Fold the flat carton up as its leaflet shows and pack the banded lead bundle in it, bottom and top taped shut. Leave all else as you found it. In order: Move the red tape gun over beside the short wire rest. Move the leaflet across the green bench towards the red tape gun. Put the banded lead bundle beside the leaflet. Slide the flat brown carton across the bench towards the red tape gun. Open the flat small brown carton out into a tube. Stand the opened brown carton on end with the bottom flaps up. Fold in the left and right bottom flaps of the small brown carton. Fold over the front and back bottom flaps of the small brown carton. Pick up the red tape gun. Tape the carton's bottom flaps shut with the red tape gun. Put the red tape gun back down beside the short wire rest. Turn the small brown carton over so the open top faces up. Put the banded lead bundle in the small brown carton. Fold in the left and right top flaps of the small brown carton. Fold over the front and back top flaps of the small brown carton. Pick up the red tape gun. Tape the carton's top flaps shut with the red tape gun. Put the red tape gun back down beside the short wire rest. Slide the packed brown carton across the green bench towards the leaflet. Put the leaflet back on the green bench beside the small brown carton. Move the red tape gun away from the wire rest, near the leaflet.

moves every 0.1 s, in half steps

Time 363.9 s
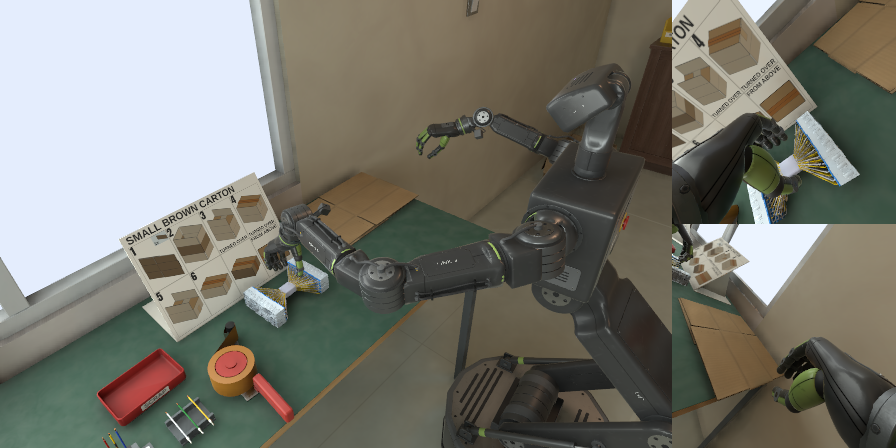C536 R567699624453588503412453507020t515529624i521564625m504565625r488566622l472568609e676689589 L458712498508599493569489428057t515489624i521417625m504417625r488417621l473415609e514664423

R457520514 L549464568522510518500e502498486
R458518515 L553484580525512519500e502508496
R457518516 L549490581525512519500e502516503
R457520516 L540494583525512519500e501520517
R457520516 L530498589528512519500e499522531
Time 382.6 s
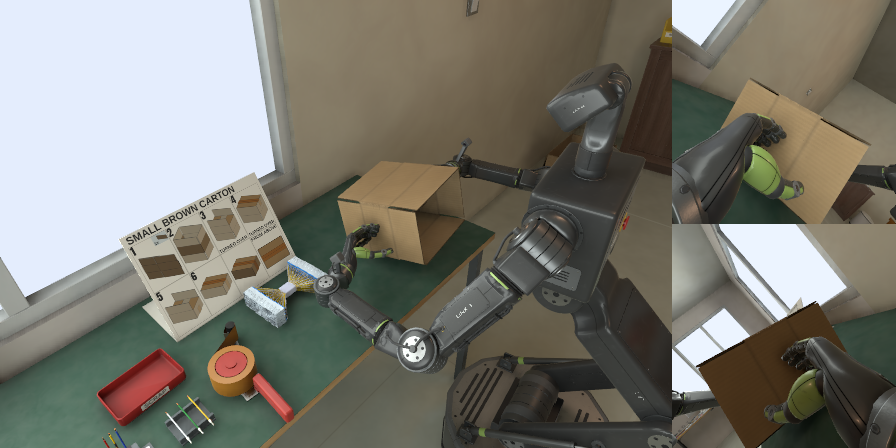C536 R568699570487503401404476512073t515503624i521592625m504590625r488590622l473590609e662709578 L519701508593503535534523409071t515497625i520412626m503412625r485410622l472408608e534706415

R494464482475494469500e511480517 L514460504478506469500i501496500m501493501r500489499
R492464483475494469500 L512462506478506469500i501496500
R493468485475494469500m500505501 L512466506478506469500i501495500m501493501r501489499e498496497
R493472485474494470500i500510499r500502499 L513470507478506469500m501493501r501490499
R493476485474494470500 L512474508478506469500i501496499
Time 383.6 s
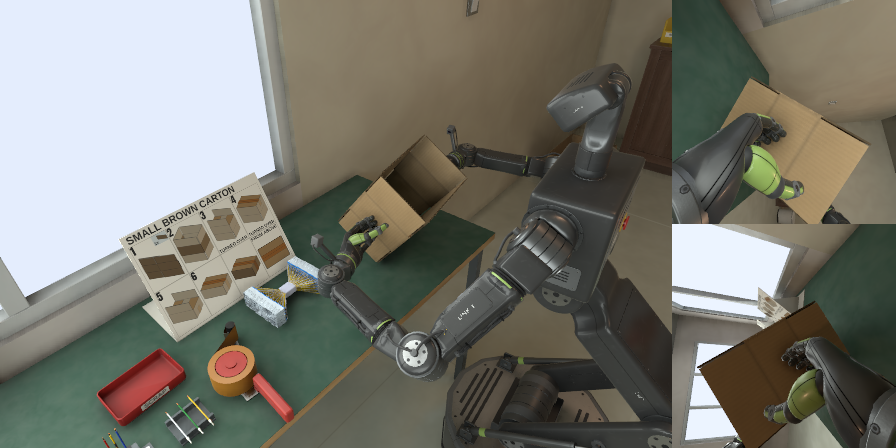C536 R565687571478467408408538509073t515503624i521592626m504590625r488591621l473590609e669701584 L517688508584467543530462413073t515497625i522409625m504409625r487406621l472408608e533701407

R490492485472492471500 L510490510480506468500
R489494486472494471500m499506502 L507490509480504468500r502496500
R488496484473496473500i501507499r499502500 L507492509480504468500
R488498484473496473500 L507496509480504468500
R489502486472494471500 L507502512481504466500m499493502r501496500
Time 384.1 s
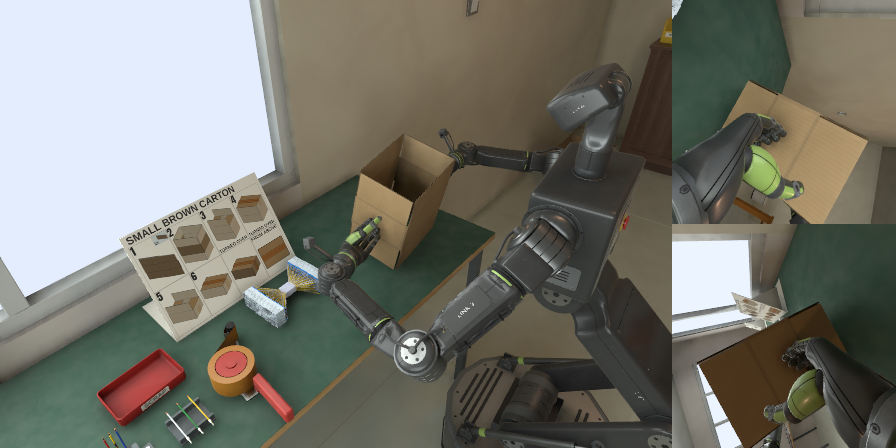C536 R562686572467455417422563497073t515503624i521592625m504589625r487590622l473591609e670697586 L514687509573456552516437424073t515497625i522409625m505410625r488407621l472408608e531697404

R487508487473494473500m499507501 L507506512481504466500r501497501
R489526486478496479500i501506500r500503500 L510522513486504473500i499497500
R492540483486496488500m499508501 L513538513494504482500m499492501
R495530481490494497500 L514528512500504490500r500496500
R495508481 L514508512m499491501
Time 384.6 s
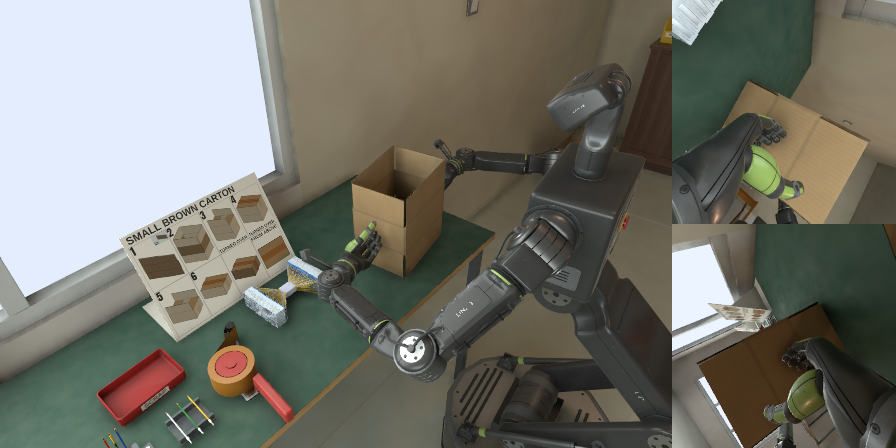C536 R561693573458450424435575487073t515503624i521592625m504590626r487591622l473591609e669697586 L513694510564450558502425434072t515497625i521410626m504411626r488408622l472408608e531697404

Ri501505499m498508500
R494494479497496502500m498509500r500503500 Li500496499m499490500
Lm499489500
R495494481
R498494484i501504500 L513496507m499488500
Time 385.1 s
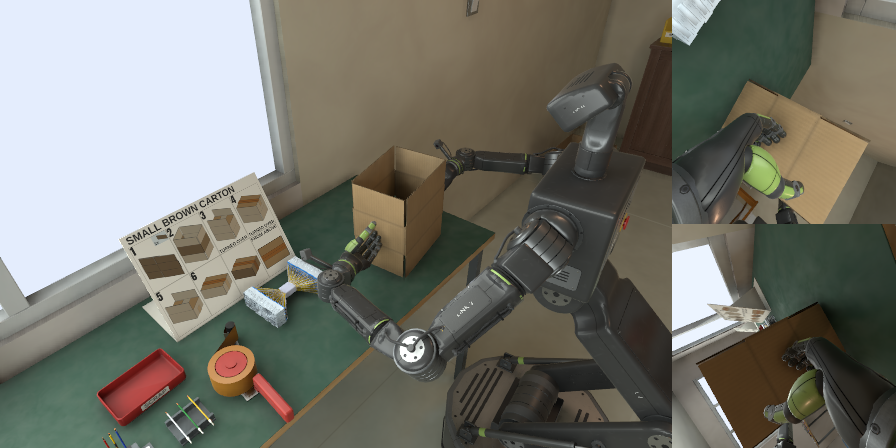C536 R561694573458451424435575487073t515503624i521592625m504590625r487591622l473591609e669697586 L513694510564450558502425434072t515497625i521410625m504411625r488409622l472408608e531697405

R514494502m498510500 L494494489
R535492521498496507500e511510491 L474492467506502501500m499488500e504508502
R538484531509496521500i500498500m499504500r500499500 L470490462518504516500i500501500m500494500r500501500
R530478525521494537500i499496500m501494500r500498500 L482488471534508534500i500503501m501506500r500504500
R523472520529492546500i499496500m502492500 L489486480545510544500m501509500
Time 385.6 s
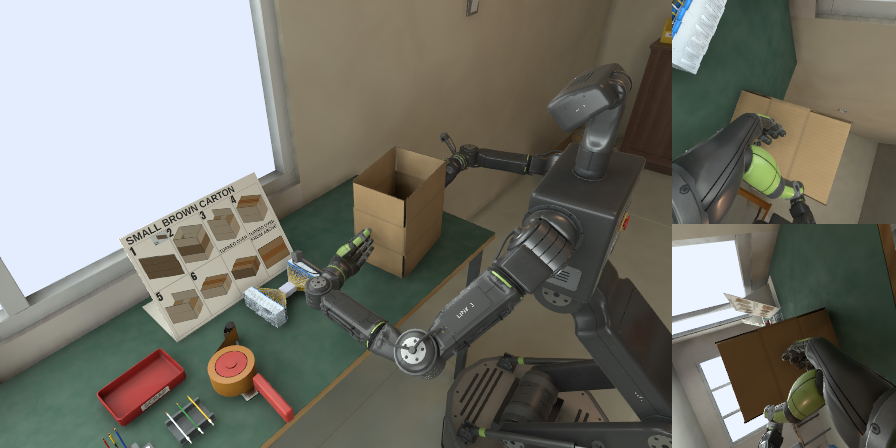C536 R568690578471452417423563491076t515503624i521593625m503596625r487592622l473591608e670699585 L508692502575453546510439422077t515497625i521408625m504403626r488407622l472408608e531699407

R522472518530492548500 L492486483544510546500
R524470517530492548500r500499500 L492484481544508546500
R525468516530492548500i500499500m500499500 L494480479544508546500
R527468515532492546500 L495480478543510548500
R524468514535492541500 L495480481543510548500
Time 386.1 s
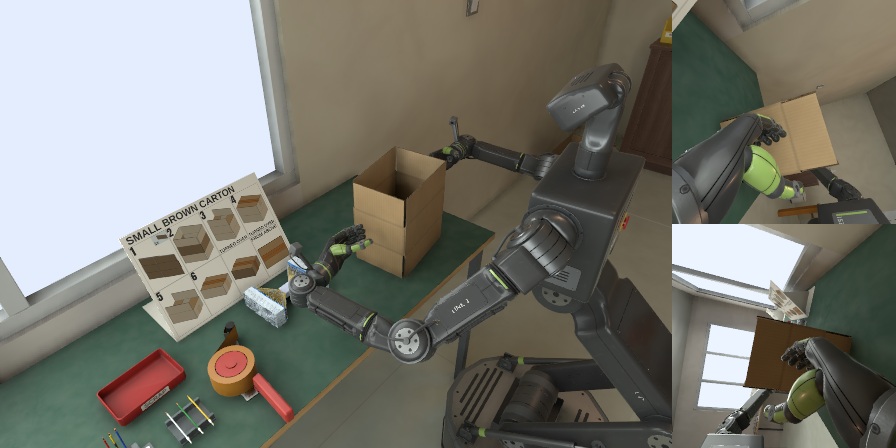C536 R575684583495471405403526497073t515503624i521591625m504591625r487591622l473591608e663700585 L507689496594477524520482404074t515497625i521409626m504409626r488408622l472408608e529701418

R513468507543498525500 L494480482543510548500e480482533
R503468500547506508500e514458524 L495478484540510547500
R497468492550512496500 L494476487533512551500
R493470491553516489500 L494476492526514556500e471456531
R489474489551516487500 L493476495522516559500e470450526
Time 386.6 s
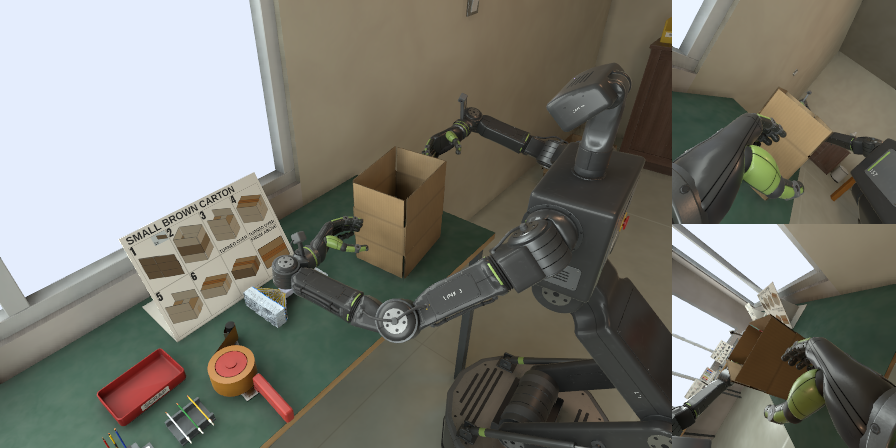C536 R574678582488516402403521515073t515503624i521591625m504591625r487591622l473591608e666690590 L505685493597520511507520402074t515497625i521409626m504409626r488408622l472408608e523693426

R486474488551516487500 L493474495522516559500
R486472488551516487500 L493474498520514558500
R487472487551516487500 L494476499520514558500
R488474484551516487500 L495476497520514561500e484460500
R488474484550516486500 L496478495519514559500e486458486
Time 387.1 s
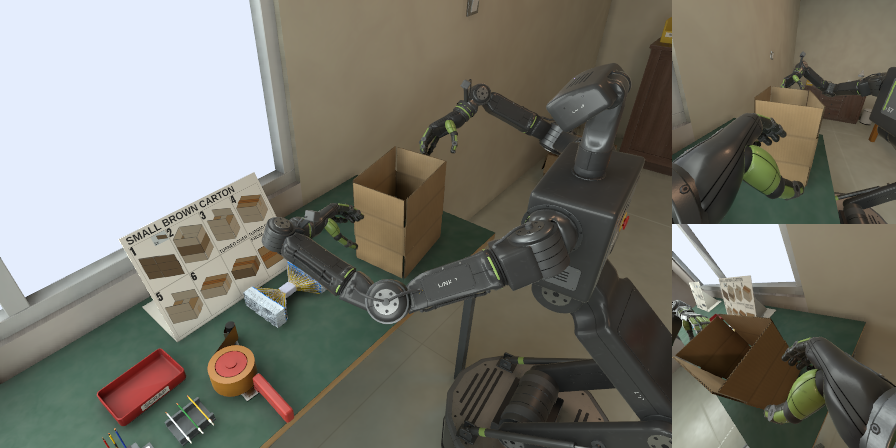C536 R570673580480561424410519539073t515503624i521591625m504591625r487591622l473591608e668677595 L502681492573567507478534409074t515497625i521409626m504409626r488408622l472408608e518682429

R486474483553516486500 L498478494520516558500e489458476
R484476482553516486500 L498480494520516558500
R484476482551516487500 L498480494522514559500
R486476483551516487500 L499480496520514558500
R488478484547514488500 L501482494518512552500
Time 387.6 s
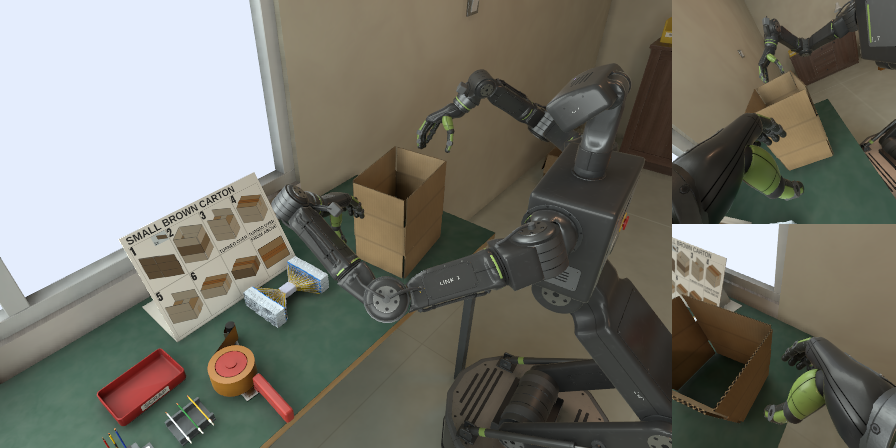C536 R566668577481592465419506558073t515503624i521591625m504591625r487591622l473591608e658666598 L499677492529595515447529420074t515497625i521409626m504409626r488408622l472408608e516675423

R489482486538512490500e456458502 L501486494515510542500
R494490492522508495500 L499492496510506525500
hold
R503500500
R503498500500498500500
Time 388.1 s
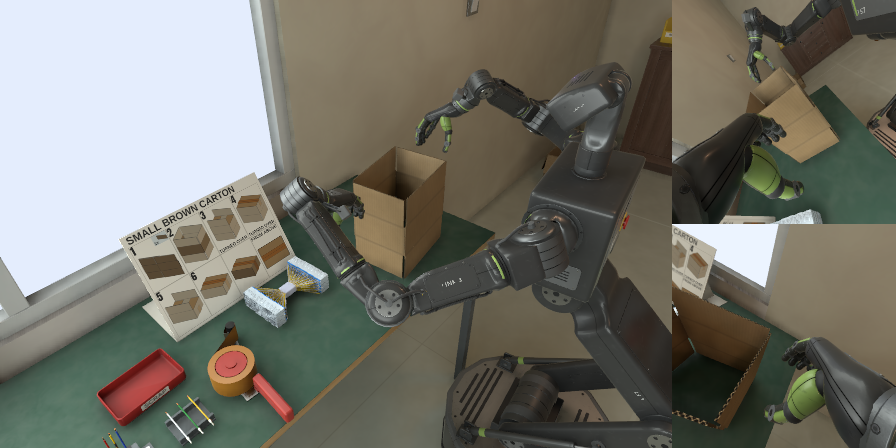C536 R564667577482596479422500563073t515503624i521591625m504591625r487591622l473591608e652660598 L498676491515597519440524424074t515497625i521409626m504409626r488408622l472408608e516674420

hold
hold
hold
Lt500504500i500494498m500499499
L503498500t499516498i500482494m500489497r499494499l500497499
Lt500529491i500474490m500477493r499481494l499490496
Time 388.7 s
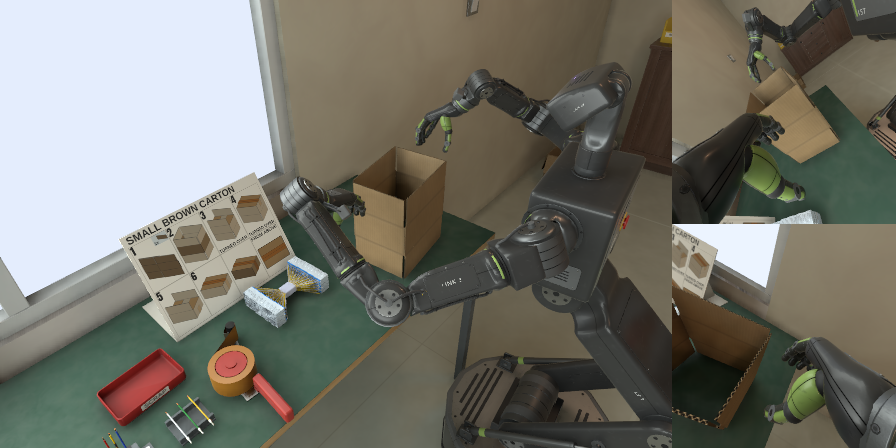C536 R564666577483596479421500562073t515503624i521591625m504591625r487591622l473591608e652660598 L498676491515597519440524423084t515503624i521403624m504406625r488407622l472408608e516674420

Lt501529487i500468484m500468487r500469488l498476485
Lt502523484i500478487m500472485r500469485l497472479
Lt499512490i500487491l498479482
Lt499505495r500490493
Lt499502498l500496495
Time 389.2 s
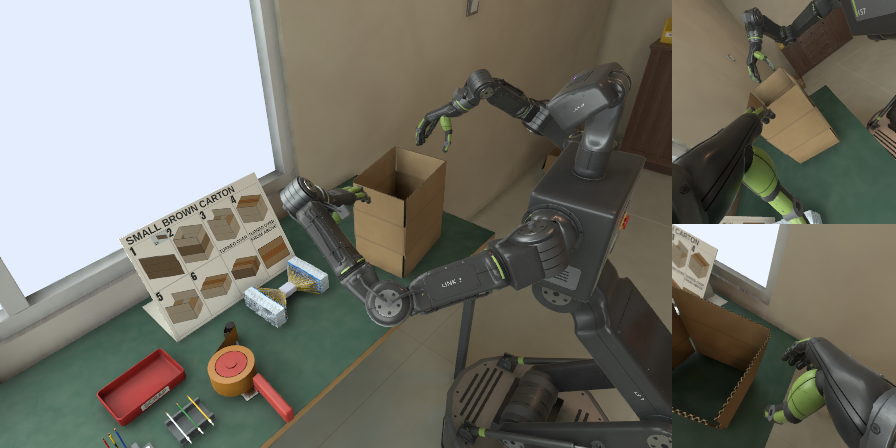C536 R564667577483596478422500562073t515503624i521591625m504591625r487591622l473591608e652660598 L498676491515597519440524423096t515536608i521370607m504370608r487371606l470379588e516674420

R500500497t500496500i500504500m500504500r500504500l499505498 L506500501t500501498m500499500
R482520481500496500500t500486499i500515499m500515500r500512500l499512494 L524518511500498500500
R463542463500494500500 L545538525500494500500l499497496
R460534455500494500500t500490499r500508500 L547532534500494500500
R468508456r500506500l499506497 L536510535
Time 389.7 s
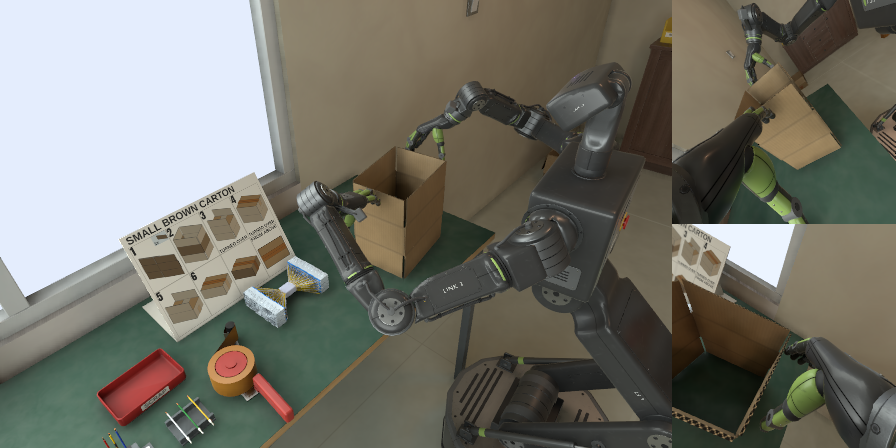C536 R557673569484596478419500559096t515488623i521606624m504606625r487604622l473600605e646663597 L506682497514597519443524422096t515536606i521370607m504369608r487369604l470377586e518679418

R472498458 L531500539
R471502454 L535504544
R469514451500500500500 L536516545
R466524448 L535528544
R467534449t503499500i503499501 L530540535
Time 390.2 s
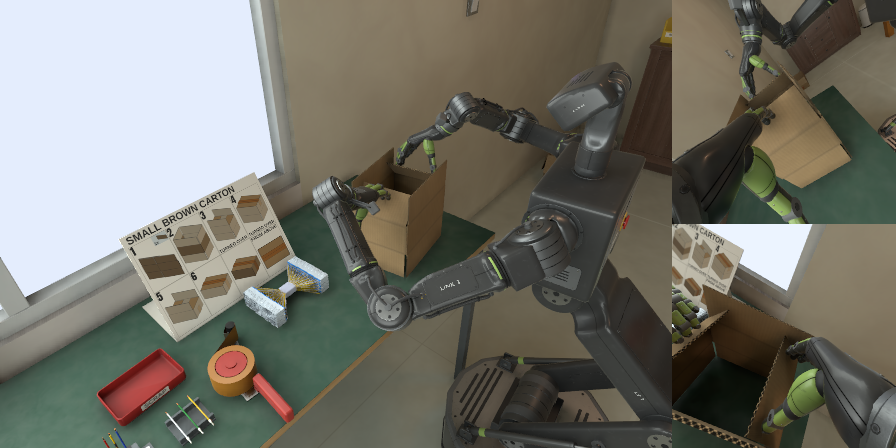C536 R550676559484596478420500560096t513488623i518606624m504606625r487607622l472604602e634664594 L513685507515597520443525421096t515536606i521370607m504373609r487369604l470377586e518682424

R468544454i504499501 L525550526m500495498
R472550461t504500500e472522487 L518556516m500494498e509522495
R480548472m501500500e481518489 L511552507
R504510502t500501500i499500500 L501510494
R530462535t499500500 L493458485m501501501
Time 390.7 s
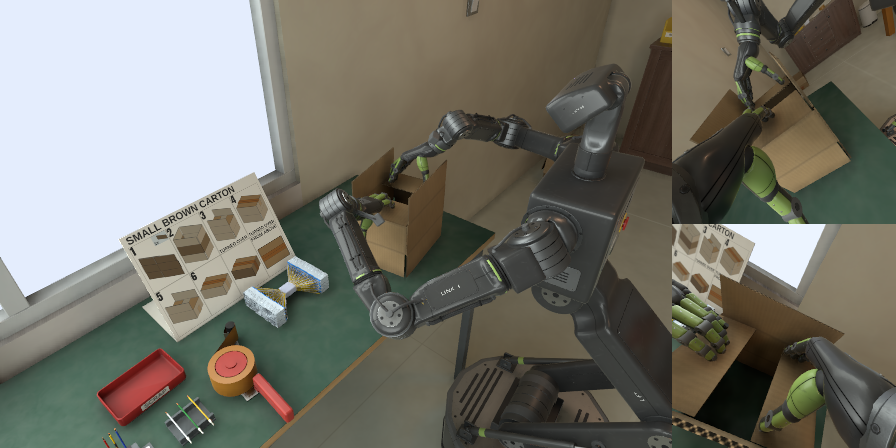C536 R545683552483596478419499559096t516488623i522605624m505607625r487608622l472604602e628668591 L516694510515597521443526422096t515536606i521369606m503366606r487369604l470377586e520687423

R547436552r500499500 L490428497i500502501
R554432552 L495424519m501503502
R555430551500500500500 L500424536m500503501
R556432542503500500500 L506430543498500501500
R561442506510500500500 L518448552495500504500
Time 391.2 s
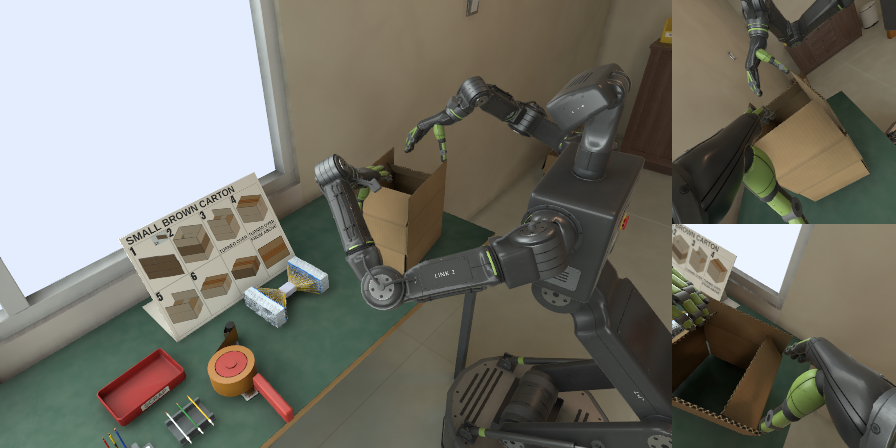C536 R559665565483596480420498559096t515488623i521605624m504607625r487607622l472604602e641660596 L515675518514597519443524421096t515536606i521371607m504370608r487369604l470377585e516677434

R561456462517502502500 L533466561492500506500
R553472425522502503500e488448497 L544486562493500508500
R542486405522502503500e473422488 L552498563492500509500
R536494400524502501500e465402482 L551504562491500507500
R536498400523502500500e453390466 L548508561491500507500
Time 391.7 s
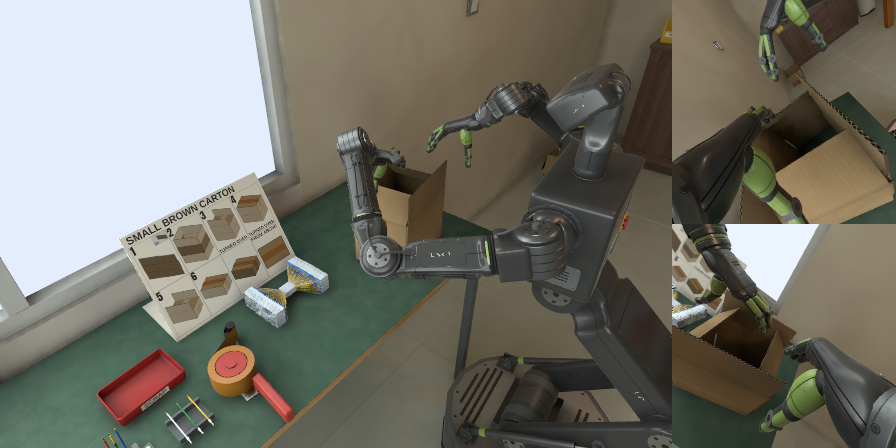C536 R572661545480598501421484559096t515488623i521605624m504607625r487607622l472604602e638642595 L527673535508599510441513420096t515536606i521371607m504370608r487369604l470377585e517671451

R535500399521502501500e445378447 L543522555489500509500
R530506400520502502500e440376428 L535540544490500510500
R509520409517502502500e439388416 L523558525492500509500
R486536422510500500500e444410409 L510570510492500506500
R472544438504500499500e454434419 L501572502494500505500
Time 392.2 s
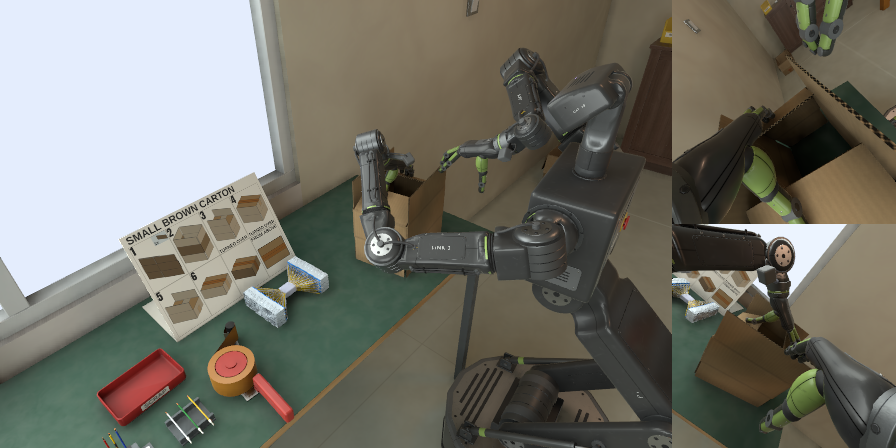C536 R574667522479596516422474557096t515488623i521605624m504607625r487607622l472604602e622612574 L533687543501600501441501419096t515537606i521370606m504369607r487369604l470377585e520672460

R465540456e465456433 L497564500
R468524485e485482468 L499544498
R470506511 Lm499501502
R474498525 Lt500499501
R474500525 Lm499502503
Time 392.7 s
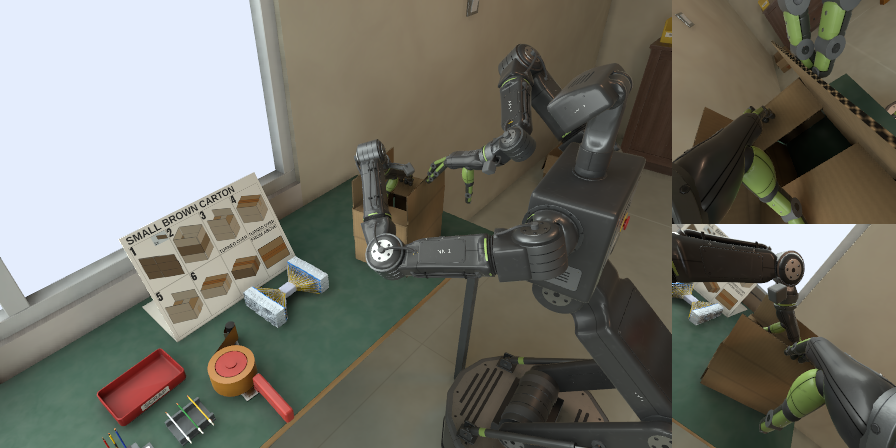C536 R566671521479597515422474557096t515488623i521605625m504606625r487607622l472604602e618607567 L533693543499600501441500419096t514537605i521371607m504368607r487369604l470377585e520676459

R474504525i500501500 Lt501499501
R471506525
R471512525i500503499 Lm501503502
R471518525m499503500 Lm502503502
R471524525i499505498 Lt504499501
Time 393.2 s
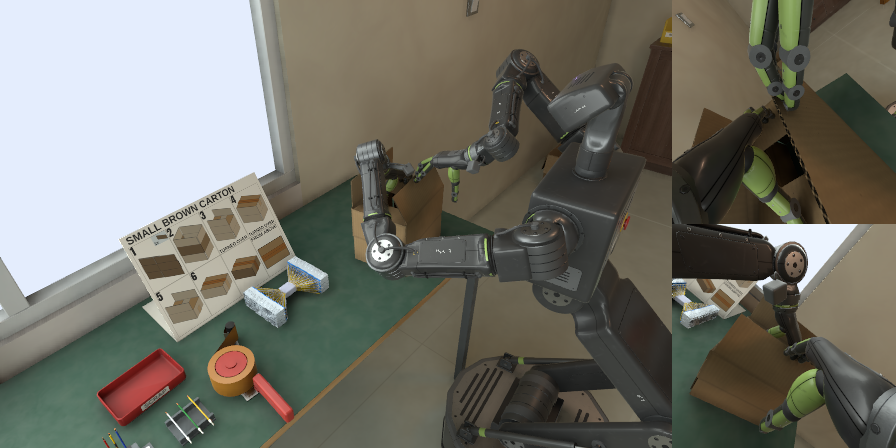C536 R558674527478596516422473557096t515488623i522604625m505604625r487607622l472604602e618612572 L533693544499600501441500419096t513537605i521371607m502368608r487369604l470376585e520676459

R473530524 L500508497t505499502m503504503
R479528519m499504500 L496504501
R486524514i500501500m498505500 L489494506t505499502m503504503
R489518511496502495500m498505499e494524512 L488462507
R489518511493500491500e498524514 L492426506m501504502
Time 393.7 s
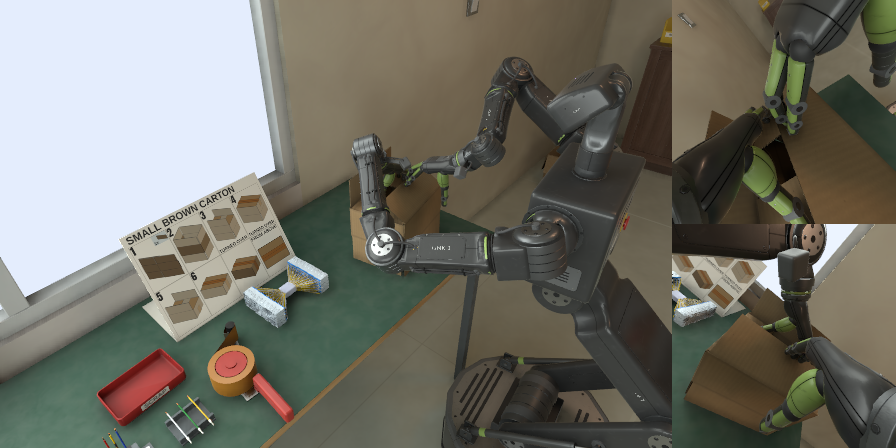C536 R552680531480597515422475557096t515488623i521606624m504609625r487607622l472604602e616617574 L531687545500600500441500419096t517536607i521371607m505371610r487369604l470376585e520674461

R493522511489500486500 L495402507t501500500
R498526507488500484500m499499501 L495394507t498500499m499499498
R500528503488500484500m499497501 L486400508m499497498
R501528502490500485500m499495502 L477410516501500502500t498500499
R503522500494500489500m499494502 L469446519507500509500
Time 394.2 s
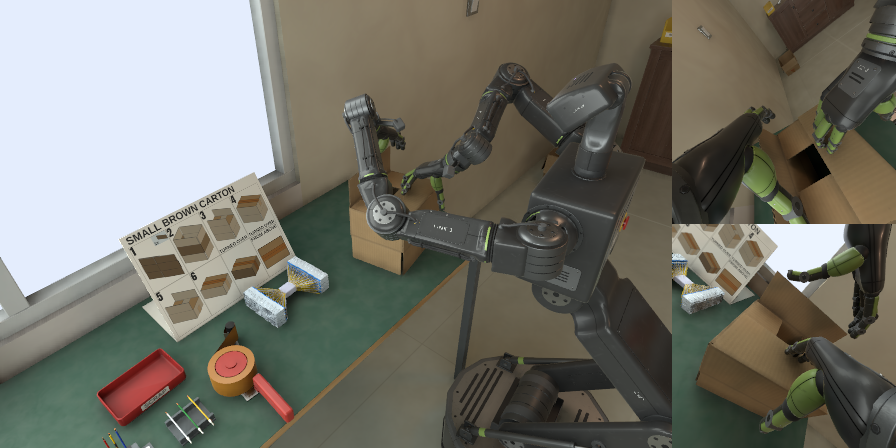C536 R551686532491599507419489558096t515488623i521606624m504612624r487607622l472604602e616622577 L526662548499600501441500419096t516536606i521371607m505370608r487369604l470376585e522656469

Rm499493502 L464478519516500520500
R506508498498502497500m499493502 L461496518520498528500
Rm499492502 L458500518521500529500e491498482
R506506498m499492502 L458510518521500527500
R504506499 L459522519520500525500
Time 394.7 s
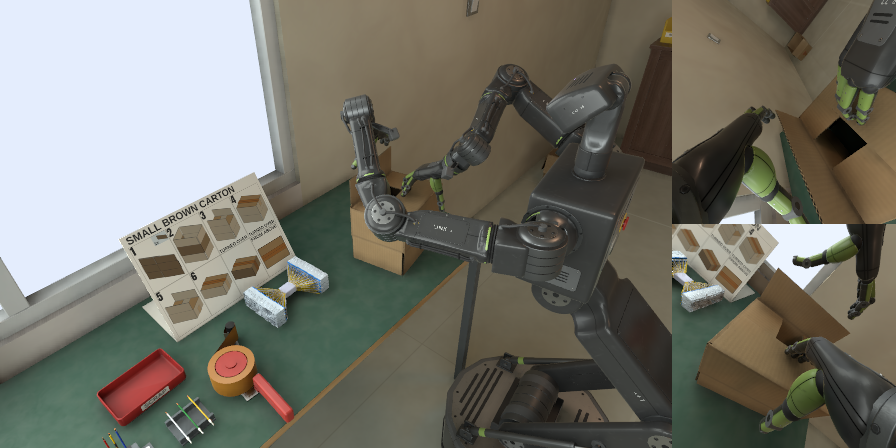C536 R551687532492599506420489559096t515488623i521606624m504609625r487607622l472604602e616623577 L514663554475595519441500419096t516536606i521371607m505370608r487369604l470376584e520654466

Rm499492501 L474542513514500517500
R506508498m499492501 L492554503
Rm499492501 L514540489501500502500
Rm499492502 L531516478i501500500
L540504473498500497500
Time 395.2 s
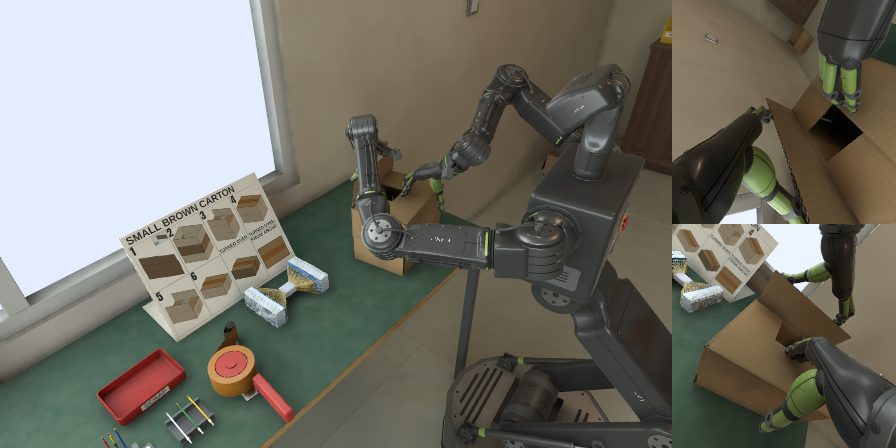C536 R551687532491599507420489559096t515488623i521606624m504604625r487607622l472604602e616623577 L515672553470593523442501419096t516536606i518370606m504370608r487369604l470376584e518663461

L539504475493500495500i503500501
Rm500497501 L537510476490502490500i504500501
Rm500501501 L537518476488502484500i505500501
Rm500503501 L534528478483502478500
Rm500505501 L531536478480504475500i506500501
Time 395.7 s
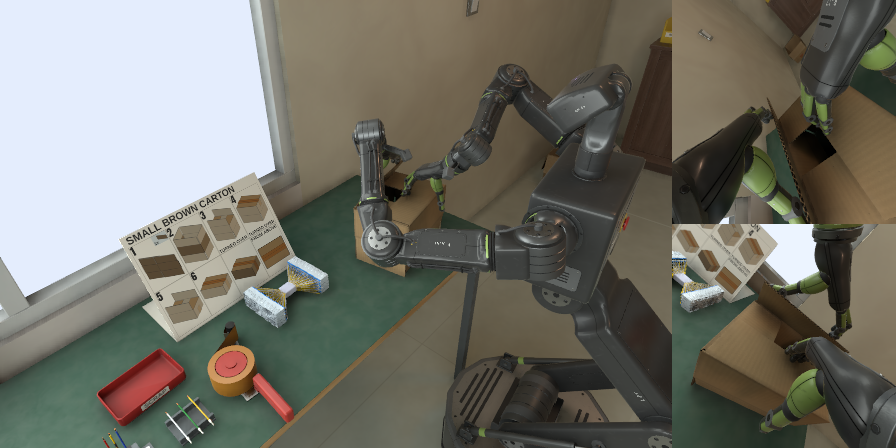C536 R551686532491599507420489559096t515488623i521606624m504600626r487607622l472604602e616623577 L524676546484598513443501418096t515536606i518369606m504370608r487369604l470376584e518666458

Rm500506500 L525544483479504473500i507501501
Rm500506500 L518548488476504473500
Rm500506500 L511552494480504478500i508502502
R504504499m500505500 L503550500486502486500i507503502
R512474499 L497512502492502493500
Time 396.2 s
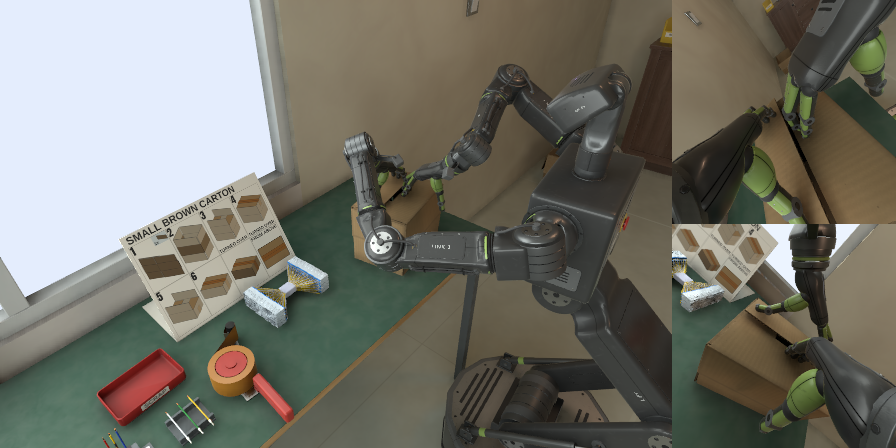C536 R552686532492599507420490559096t516488623i521606624m504609625r487607622l472604602e616623577 L527688544504600498442501419096t516537605i525370607m505369608r487369604l470376584e520672461

R523438500 L492468503496502498500t499500501
R535422518e552464515 L493440501i501502501m499501501
R543426538m500499500e571470525 L497434490i500503502
R544436552m500499500e579484532 L499434480i500503502
R542444556m500498500e580496534 L498438471i499501502
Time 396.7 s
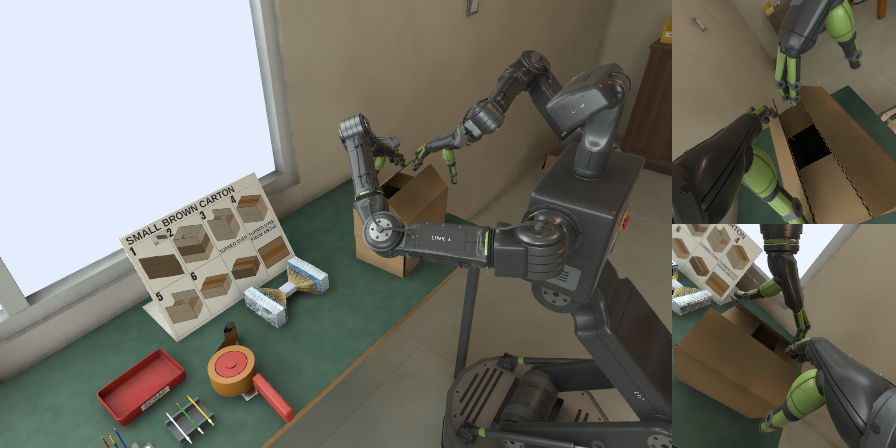C536 R561668541493600505420491559096t515488623i521606624m504608625r487607622l472604602e631616582 L526673541504600497441500419096t515537606i526372608m504370608r487369604l470376584e519664463

R541444562e583502531 L500436467i496499500
R542446563 L501438466i495498499
R541448562 L502438468
R537450560 L502442468
R523468538 L501462479
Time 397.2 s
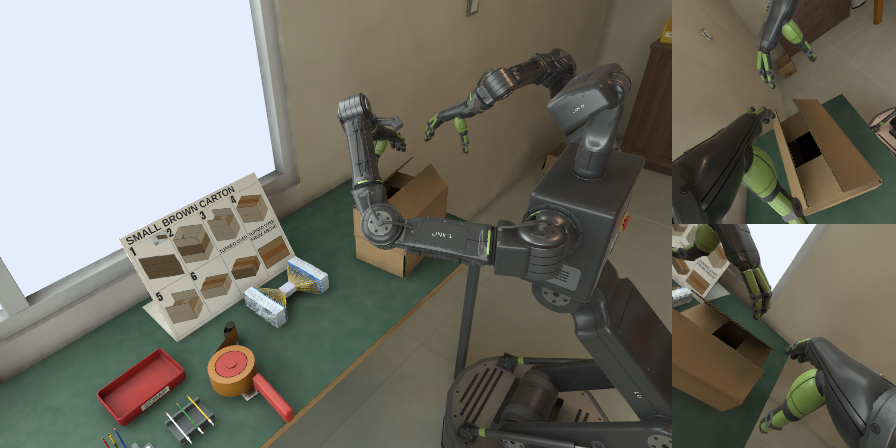C536 R571655558493600505420491559096t515488623i521606624m504606625r487607622l472604602e652618589 L526657533504600498441500419096t515537606i521370608m504370608r487369604l470376584e518656460

R509488511 L500486490
hold
hold
L502498499
hold
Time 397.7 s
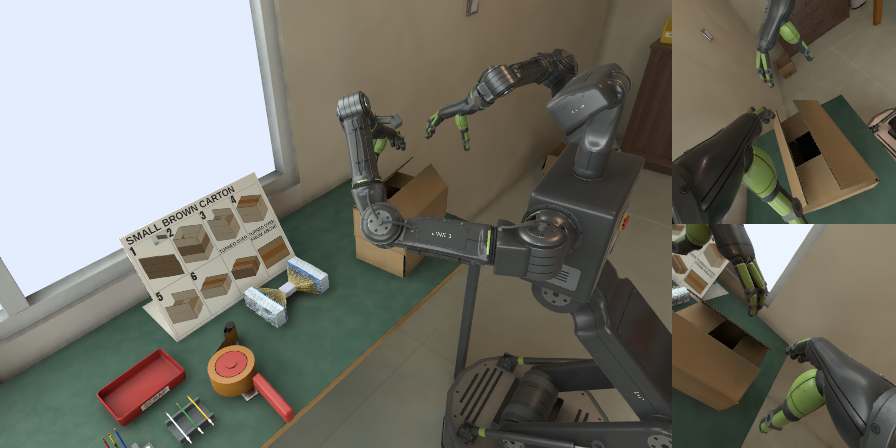C536 R571654558493600505420491559096t515488623i521606624m504606625r487607622l472604602e653619590 L525657533504600497441500419096t515537606i521370608m504370608r487369604l470376584e517655459

R502498499
hold
hold
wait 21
B500501507
B500502522
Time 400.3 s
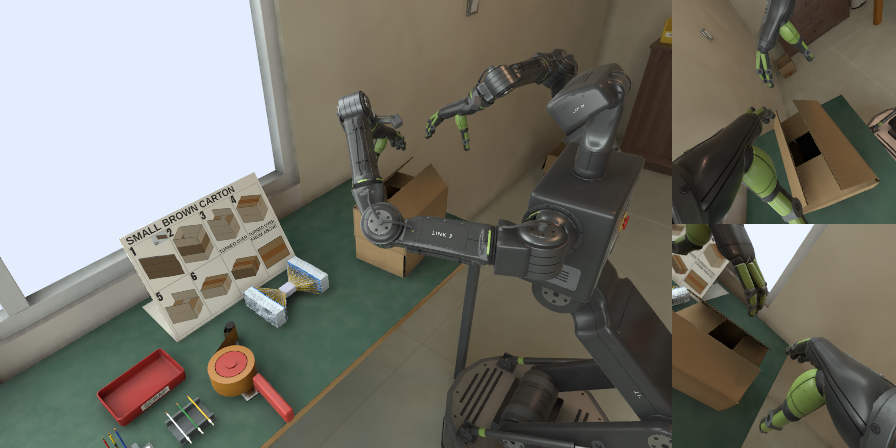C536 R571654558493600505419491559096t515488623i521606624m504606625r487607622l472604602e653619590 L525656532504600497442500419096t515537606i521370608m504370608r487369604l470376584e517655459

B500503540
B500504553
B500505558
B500504553
B500503541
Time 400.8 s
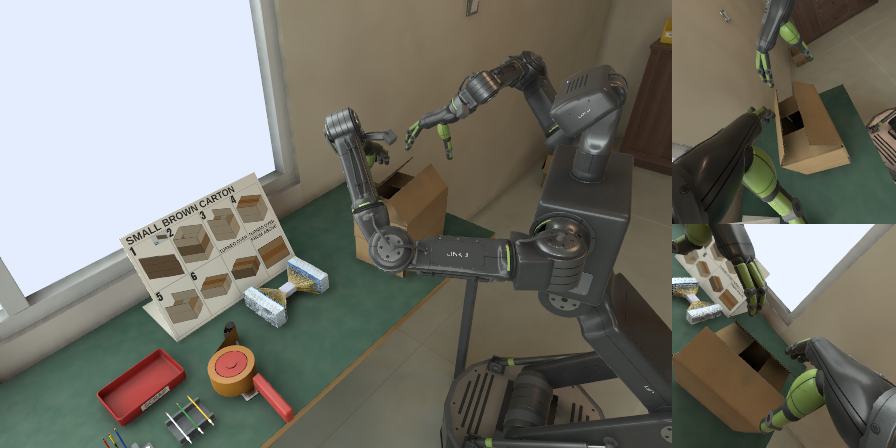C536 R556654544492600504411491544096t515488623i521606624m504606625r487607622l472604602e629619589 L515657511505600498456500410096t515537606i521370608m504370608r487369604l470376584e520655436

B500502523
hold
hold
hold
hold
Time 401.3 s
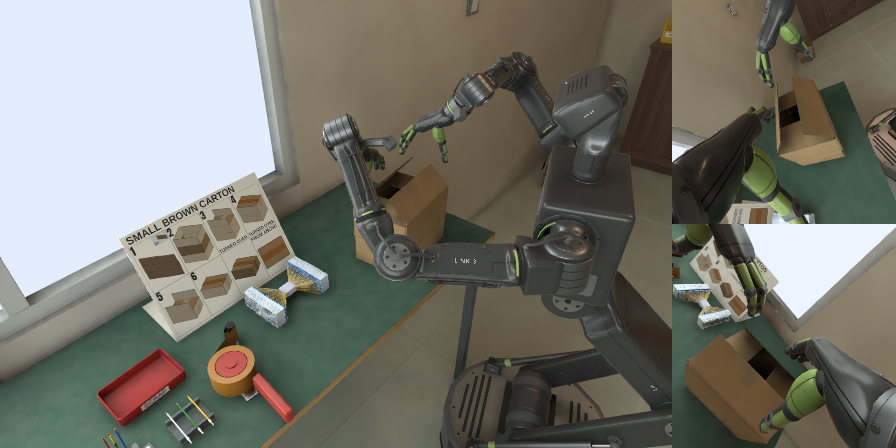C536 R551654539492600504408491539096t515488623i521606624m504606625r487607622l472604602e624619589 L513656504505600498461500408096t515537606i521370608m504370608r487369604l470376584e521655431

hold
hold
hold
hold
hold
L478504466500474500500t501494506i500511509m500510508r500510508l502509509
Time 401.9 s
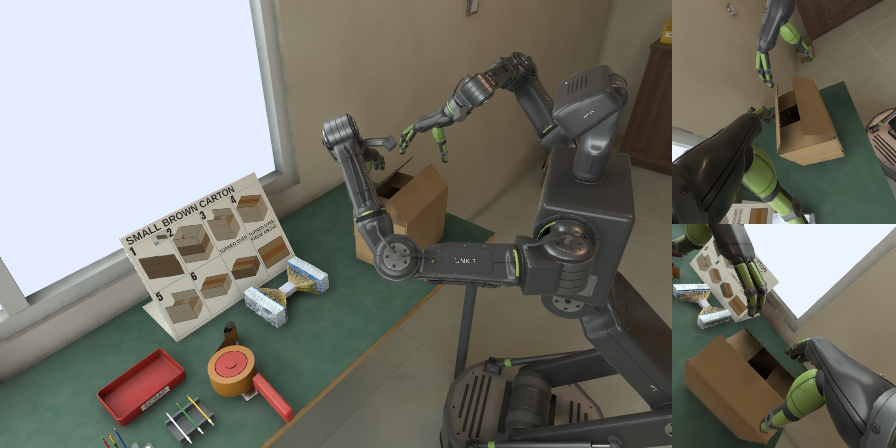C536 R551654539492600504408491539096t515488623i521606624m504606625r487607622l472604602e624619589 L513656504505600498461500408096t515537606i521370608m504370608r487369604l470376584e521655431

L454510435501448497500t501488510i500513511m500512510r500512510l502511511
L445512420501438497500i500514510m500513509r500512510l502512511
L445512420501436497500t500490506i500515509m500513508r500512508l500511509
L444512423501436497500t500494503i500515507m500512507r500512508l500514509
L445512424502438499500t500495502i500513506m500511506r500513506l500512507
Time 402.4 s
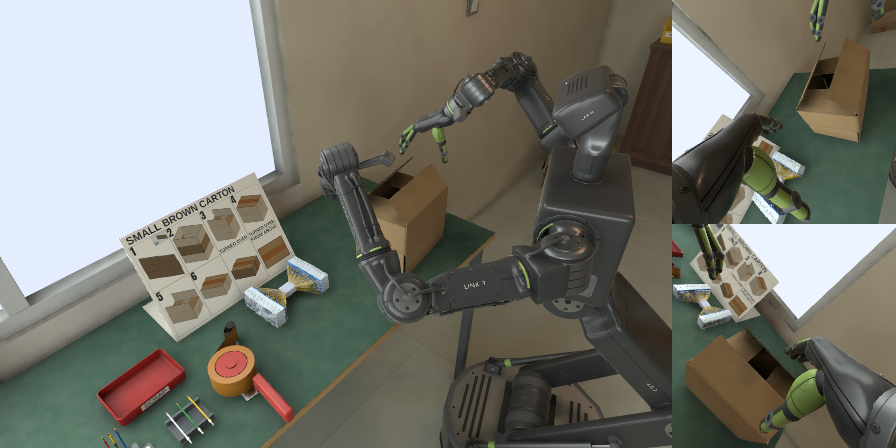C536 R551654539492600504408491539096t515488623i521606624m504606625r487607622l472604602e624619589 L498660485507600502515501401096t515522617i521391623m504389622r487387618l472396602e522660409

L445510424500438500500t500496502i500512503m500511503r500512503
L447508425499438498500t500494503i500509501m500511501r500513501l500510504
L447508425501438497500t500492504i500512500m500512500r500512500l500511503
L447508425502438499500t500493504i500510500m500512500r500512500l500510502
L447506425500438500500t500490503i500511500m500512500r500512500l500506500e519494451
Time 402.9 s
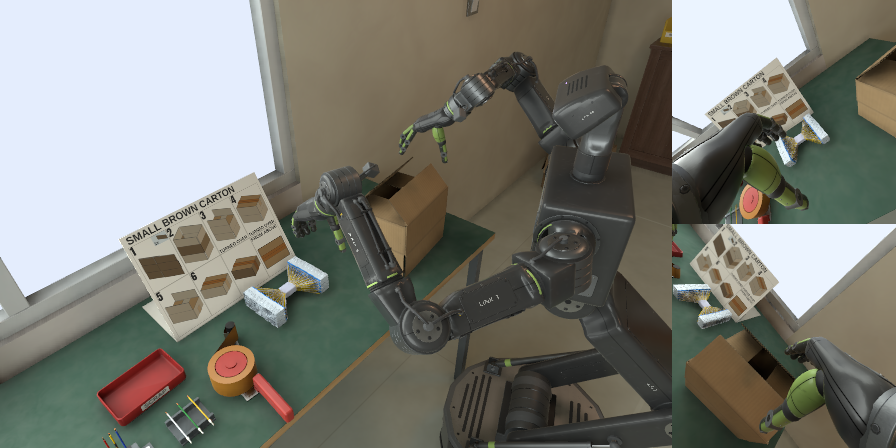C536 R551654539492600504408491539096t515488623i521606624m504606625r487607622l472604602e624619589 L482663462506600508572501431087t515512623i521411626m504409625r488409622l472415609e527662392

L445506424500438500500t500490502i500510500m500512500r500512500l500503500
L445506424500438500500t500491501i500504500m500505500r500505500
L446510422502436499500t500487500i500503500m500505500r500504500
L447510425502438499500t500488500m500503500
L448510427500438500500t500488500
